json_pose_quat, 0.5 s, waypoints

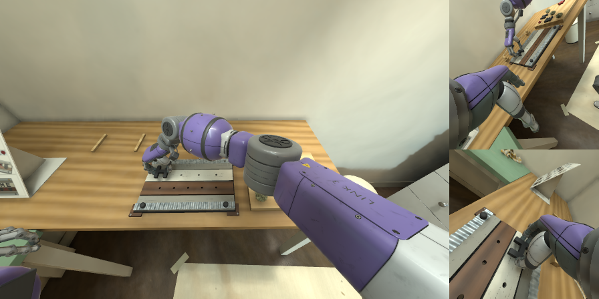R 497 243 28, 1 0 -100, -2 100 0, 40, tips 15 19 124, 23 74 125, 6 74 125, -11 43 56. L 191 458 108, 0 0 -100, -86 50 0, 93, tips 15 8 124, 21 -98 127, 4 -102 125, -12 -103 122. Base. Head 0 47. Camera 162 0 500, 69 0 -73, 0 -100 0
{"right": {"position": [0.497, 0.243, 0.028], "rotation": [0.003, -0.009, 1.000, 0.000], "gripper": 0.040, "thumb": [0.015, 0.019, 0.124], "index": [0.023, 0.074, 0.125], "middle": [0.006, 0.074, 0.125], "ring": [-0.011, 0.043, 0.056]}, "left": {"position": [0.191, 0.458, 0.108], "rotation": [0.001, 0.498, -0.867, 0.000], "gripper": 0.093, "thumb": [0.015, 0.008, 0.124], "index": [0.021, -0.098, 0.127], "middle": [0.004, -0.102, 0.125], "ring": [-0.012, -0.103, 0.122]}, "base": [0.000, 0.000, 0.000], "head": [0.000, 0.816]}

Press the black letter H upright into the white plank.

{"right": {"position": [0.496, 0.243, 0.010], "rotation": [0.004, -0.011, 1.000, 0.000], "gripper": 0.025, "thumb": [0.018, 0.047, 0.116], "index": [0.023, 0.060, 0.122], "middle": [0.006, 0.059, 0.121], "ring": [-0.010, 0.042, 0.056]}, "left": {"gripper": 0.094, "thumb": [0.015, 0.009, 0.124], "index": [0.021, -0.101, 0.126], "middle": [0.004, -0.103, 0.125], "ring": [-0.013, -0.103, 0.122]}, "head": [0.000, 0.817]}
